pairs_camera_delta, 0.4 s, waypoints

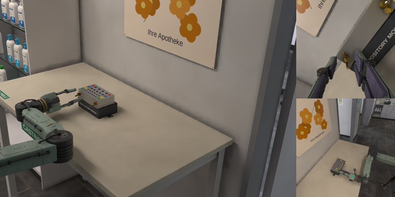R -342 -14 1748, 74 -28 61, 34 94 2, 36. Base. Camera 837, 4 -90 -44

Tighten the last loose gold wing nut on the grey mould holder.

position x=-40 y=-10 z=-45 rotation rx=+0.0 ry=+0.1 rz=+0.0 grip=+14 | base forward=+0 left=+0 turn_left=+0.0
